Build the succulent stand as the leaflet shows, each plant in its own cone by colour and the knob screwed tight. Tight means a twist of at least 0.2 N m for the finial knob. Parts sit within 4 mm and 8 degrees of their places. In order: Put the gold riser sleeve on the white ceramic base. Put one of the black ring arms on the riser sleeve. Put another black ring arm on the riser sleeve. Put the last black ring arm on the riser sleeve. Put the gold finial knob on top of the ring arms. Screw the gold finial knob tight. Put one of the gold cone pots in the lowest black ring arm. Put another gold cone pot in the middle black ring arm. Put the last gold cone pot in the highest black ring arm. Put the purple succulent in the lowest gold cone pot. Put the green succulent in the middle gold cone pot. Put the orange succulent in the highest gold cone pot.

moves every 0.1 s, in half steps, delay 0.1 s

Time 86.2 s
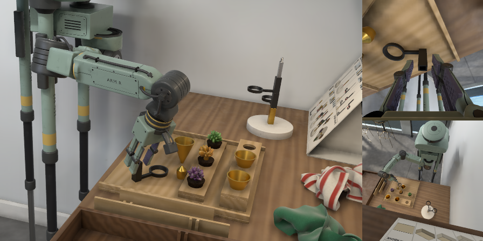C523 R486641505474591531423500436039e425586533

hold
R499502503
hold
hold
R501500497500500500471
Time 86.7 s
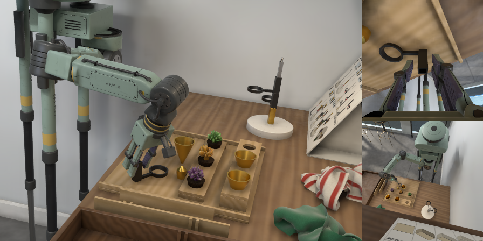C523 R485643506474591531423500436039e423587533

hold
R500500500
hold
hold
hold
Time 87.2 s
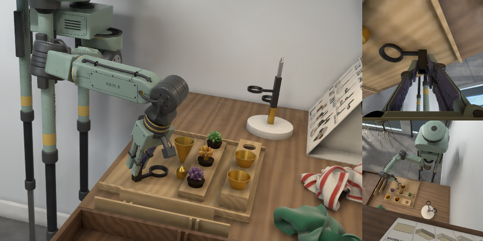C523 R485643506474591531423500436019e424587533

hold
hold
hold
hold
R500480500
